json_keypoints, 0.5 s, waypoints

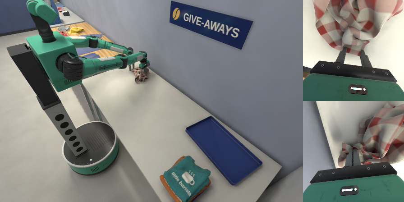R 804 -25 31, 16 -2 -99, -99 -4 -16, 2. L 740 146 14, 0 0 -100, -98 -18 0, 44. Base. Camera -102 -1144 950, 48 55 -69, 75 -66 0
{"right": {"points": [785.5, -22.8, 149.0, 815.2, -24.2, 32.2, 793.3, -25.1, 28.8]}, "left": {"points": [739.8, 146.8, 133.6, 708.9, 140.7, 13.5, 771.6, 151.9, 13.6]}, "base": [0.0, 0.0, 0.000]}

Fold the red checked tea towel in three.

{"right": {"points": [785.9, -22.9, 148.4, 814.6, -24.4, 31.5, 794.8, -25.2, 28.4]}, "left": {"points": [739.6, 148.8, 128.2, 712.4, 143.2, 8.2, 767.2, 153.0, 8.3]}}
